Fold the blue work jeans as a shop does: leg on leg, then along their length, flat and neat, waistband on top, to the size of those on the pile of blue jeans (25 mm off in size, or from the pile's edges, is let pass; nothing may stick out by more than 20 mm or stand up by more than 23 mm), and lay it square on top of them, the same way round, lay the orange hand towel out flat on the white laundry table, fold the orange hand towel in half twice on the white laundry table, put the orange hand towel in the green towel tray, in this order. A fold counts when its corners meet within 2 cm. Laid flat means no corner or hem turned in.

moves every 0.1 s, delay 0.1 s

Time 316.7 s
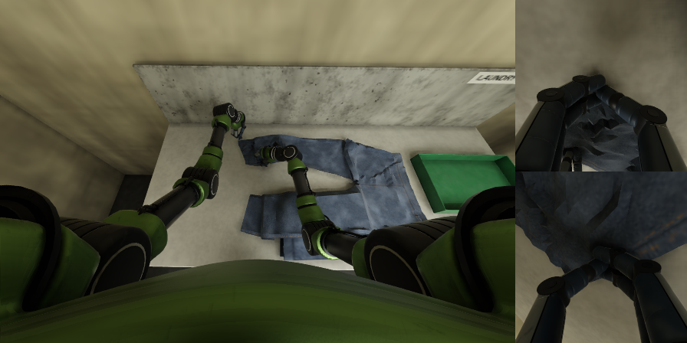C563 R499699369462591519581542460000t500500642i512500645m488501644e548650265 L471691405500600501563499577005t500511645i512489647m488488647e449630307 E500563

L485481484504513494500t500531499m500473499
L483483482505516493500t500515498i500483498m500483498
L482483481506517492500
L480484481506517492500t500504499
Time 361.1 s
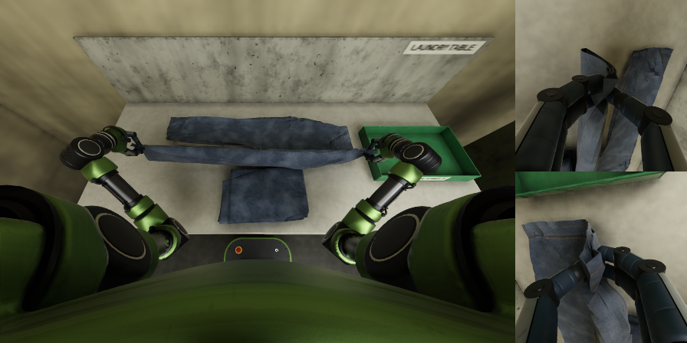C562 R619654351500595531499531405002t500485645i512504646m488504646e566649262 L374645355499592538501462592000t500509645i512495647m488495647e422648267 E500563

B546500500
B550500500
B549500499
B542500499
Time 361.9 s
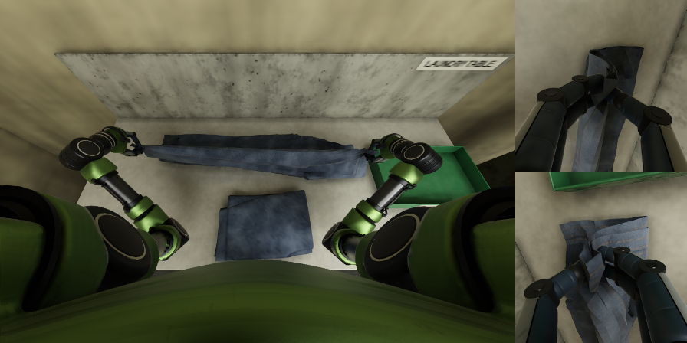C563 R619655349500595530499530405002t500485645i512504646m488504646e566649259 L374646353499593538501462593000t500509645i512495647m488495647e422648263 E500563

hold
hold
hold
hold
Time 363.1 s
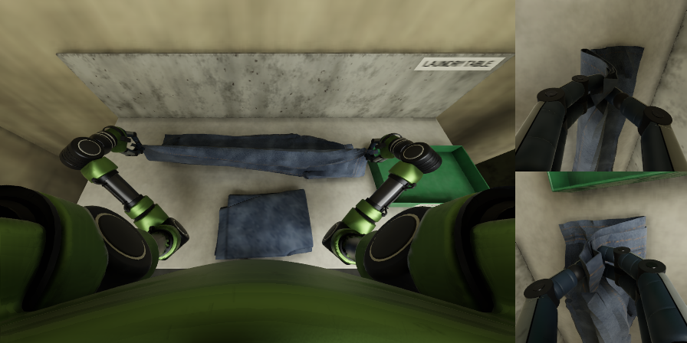C563 R619654350500595531499531405002t500485645i512504646m488504646e566649261 L374646354499593538501462593000t500509645i512495647m488495647e422648266 E500563

hold
hold
hold
hold
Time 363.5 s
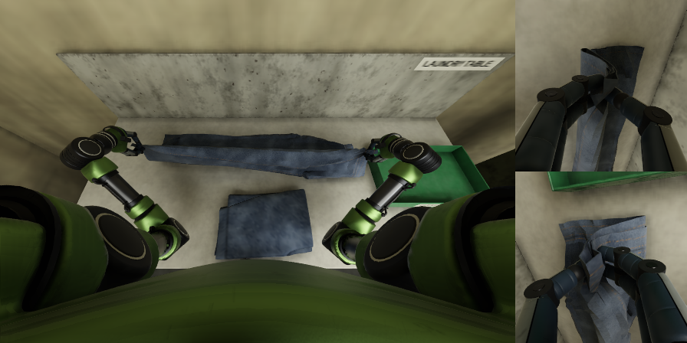C563 R618654350500595531499531405002t500485645i512504646m488504646e566649261 L374646355499593538501462593000t500509645i512495647m488495647e422648266 E500563

hold
hold
hold
hold
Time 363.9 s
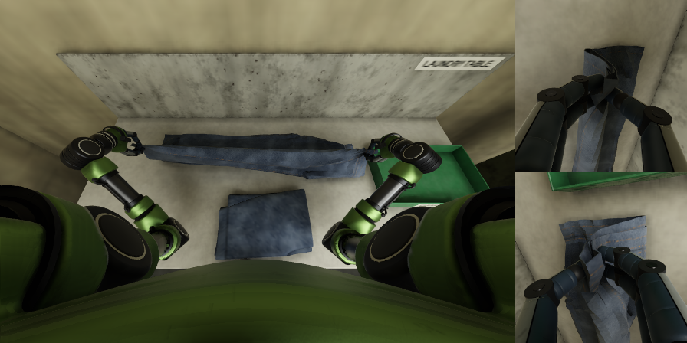C563 R618654350500595531499531405002t500485645i512504646m488504646e566649261 L374646354499593538501462593000t500509645i512495647m488495647e422648266 E500563

hold
hold
hold
hold
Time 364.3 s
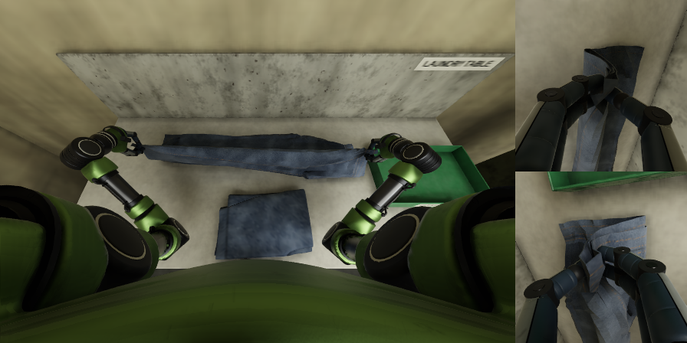C563 R618654350500595531499531405002t500485645i512504646m488504646e566649261 L374646354499593538501462593000t500509645i512496647m488495647e422648266 E500563

hold
hold
hold
hold
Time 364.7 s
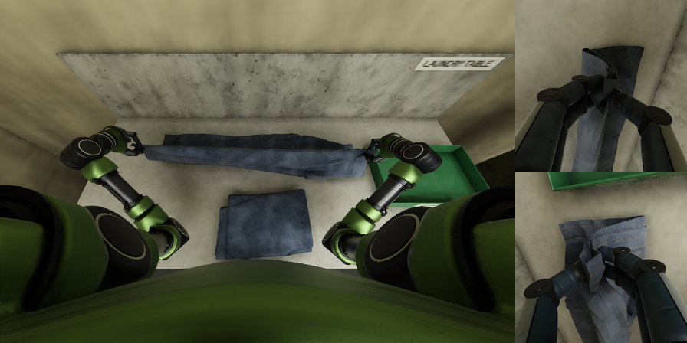C563 R618654350500595531499531405002t500485645i512504646m488504646e566649261 L374646354499593538501462593000t500509645i512496647m488495647e422648266 E500563

hold
hold
hold
hold
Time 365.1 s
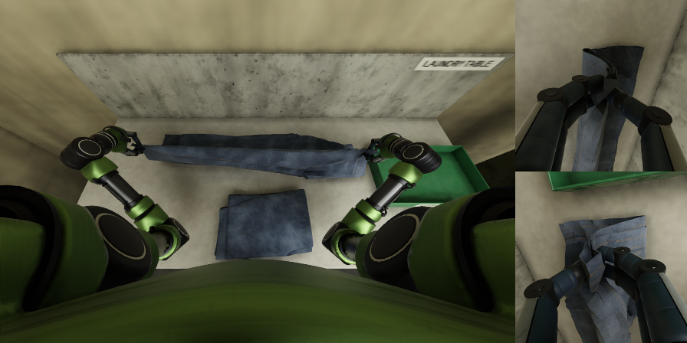C563 R618654350500595531499531405002t500485645i512504646m488504646e566649261 L374646354499593538501462593000t500509645i512496647m488495647e422648266 E500563

R501500501499500500500 L499501502499500500500
R501501504498500500500 L499504505498500500500
R501503508496500500500 L499507510496500500500
R501504512495500500500 L500510514495500500500
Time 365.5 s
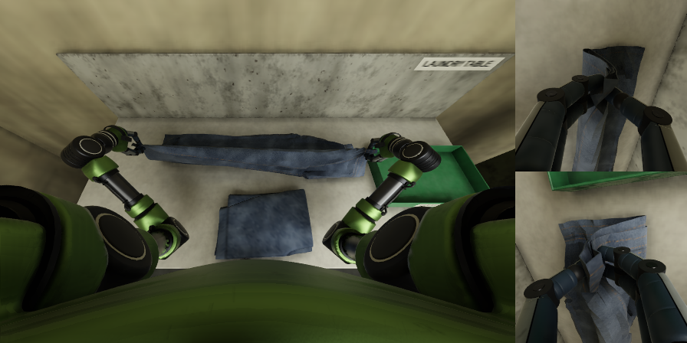C563 R618655351500596529499529404002t500485645i512504646m488504646e566649262 L374647356499593537501463593000t500509645i512496647m488495647e422648267 E500563

R501506516493500500500 L500513519493500500500
R500507518492500500500 L500515523491500500500
R500508520491500500500 L500518526490500500500
R500509521490500500500 L499519527490500500500
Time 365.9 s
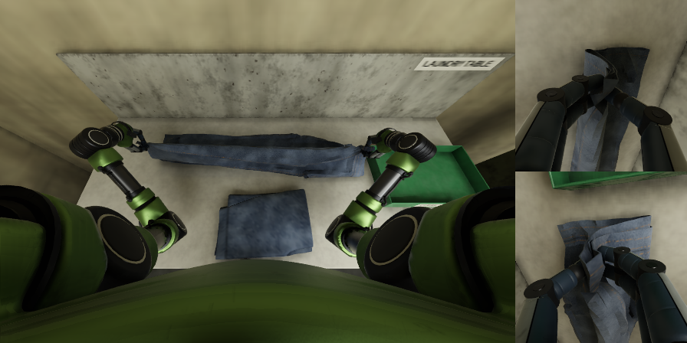C563 R618657356500598522499522402002t500485645i512504646m488504646e569648267 L374651362500596529501471596000t500509644i512496647m488495647e420646271 E500563

R500511520490500500500 L499520527491500500500
R501512519491500500500 L499519527491500500500
R501513517491500499500 L499518527491500501500
R501514516491500499500 L499517528491500501500
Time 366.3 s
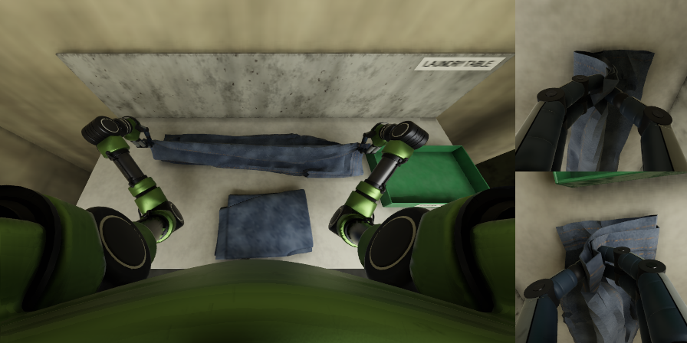C563 R618661363499599511499511401002t500486645i512504646m488504646e572645274 L374658370500598518501482598000t500509644i512496647m488495647e418643279 E500563

R501514516491500500500 L499517528491500501500
R501516516491500500500 L499518528491500500500
R501516516491501500500 L499519527490500500500
R500517516491500500500 L499520526490499500500
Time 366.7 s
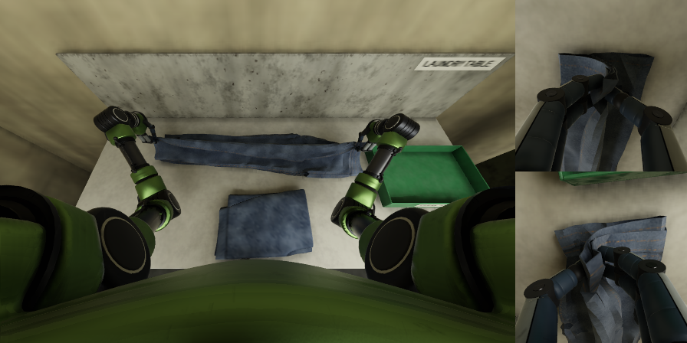C563 R618666368499600501499501400002t500486645i512504646m488504646e574642281 L374664379499600507501493600000t500509644i512496647m488495647e415639288 E500563

R500517514491500499500 L500521524490499501500
R500517512492500499500 L501523523491500501500
R500517510492500499500 L501525521491500501500
R500517509492500500500 L501525519491500500500
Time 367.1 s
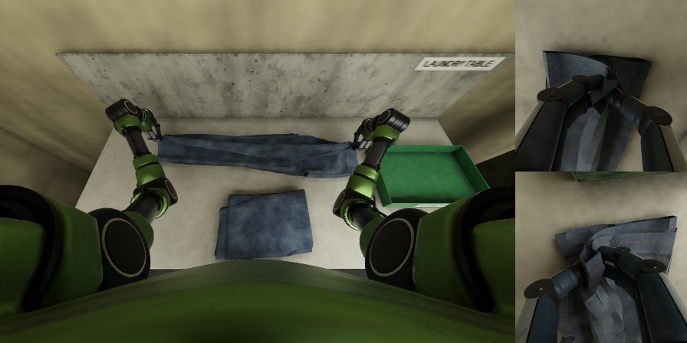C563 R618672373500600491499491400002t500486645i512504646m488504646e575639287 L374672387499600496501504600000t500508644i512496647m488495647e413633297 E500563

R499516508492500500500 L500523516491500500500
R498514507493500500500 L500519513493500500500
R499511505495500500500 L500515510494500500500
R500508503496500500500 L500511507
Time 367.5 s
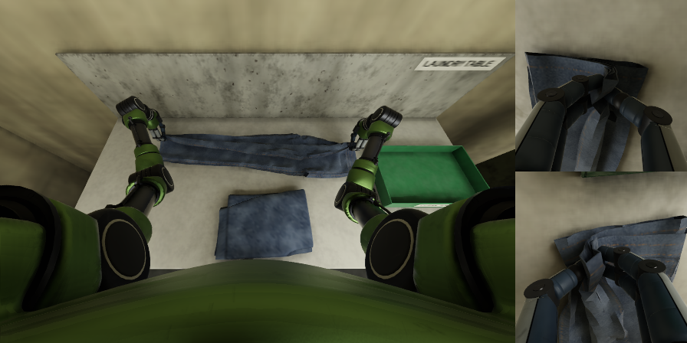C563 R618678376499598482499482402002t500486645i512504646m488504646e577635292 L374679392499599486501514599000t500508644i512496647m488495647e412625305 E500563

L500506504498500501500
hold
hold
L500499499500500500500
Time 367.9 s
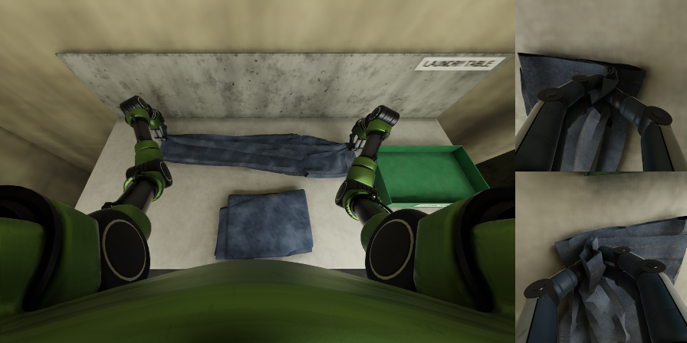C563 R618679376499598479499479402002t500486645i512504646m488504646e577634294 L374682394499598483501517599000t500508644i512495647m488495647e411622309 E500563

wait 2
R500500502501500500500t500523489i500484492m500484492 L500499501501500499500t500479489i500517491m500518490
R499500505502500500500t500514494i500494496m500494496 L500499504502500499500t500488494i500508495m500509494
R499500507503501500500t500498500i500511500m500511500 L500500506503500499500t500507500i500490499m500491499
R499499508503501500500t500499501i500509501m500509501 L500500507504500500500t500504501i500494500m500495499
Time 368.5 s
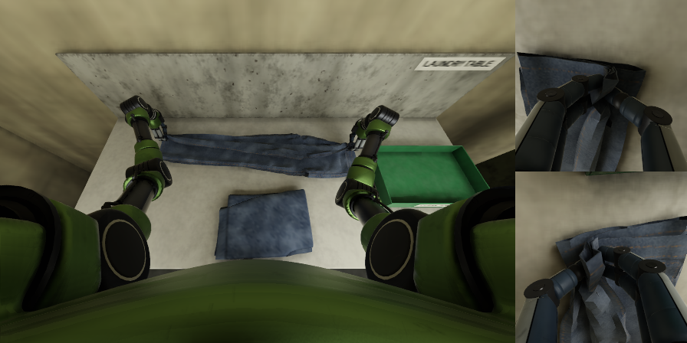C563 R618679377499598480499480402002t500486645i512505646m488505646e577634294 L375682394499599483501517599000t500509644i512495647m488494647e411622309 E500563

R500500508503500500500t500490500i500518500m500518500 L501501507504500500500t500514502i500485501m500486500
R500500508503500500500t500494500i500510500m500510500 L501500507504501500500t500507502i500492501m500492501
R499501508503500500500t500487500i500514500m500513500 L501500507t500512500i500488500m500487500
R498501507503500500500t500486500i500514500m500514500 L501500506503500500500t500515500i500484500m500484500
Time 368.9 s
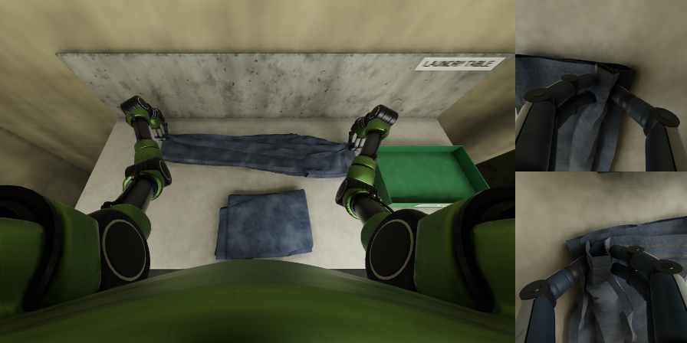C563 R618680380499599483499483401024t500479645i512520646m488520646e577633295 L375682397500599487501513599018t500518646i512483647m488483647e411621309 E500563

Ri500511500m500511500 L501500504t500514500
Rt500494500
R500499500501500500500i500502500
hold
